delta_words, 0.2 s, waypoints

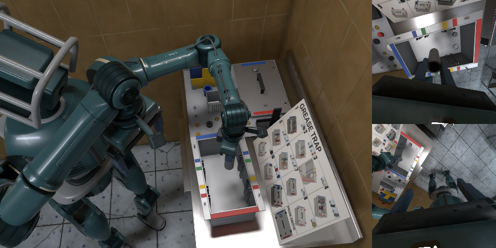R -138 581 336, 0 100 0, -58 0 -82, 110. L 81 897 487, -1 100 0, -33 -1 -94, 30. Base. Camera 1144, -6 83 56, 100 7 0

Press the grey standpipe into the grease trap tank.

R right 0 L right 5 up 1 near 19 cw 10 close 30 B500500500
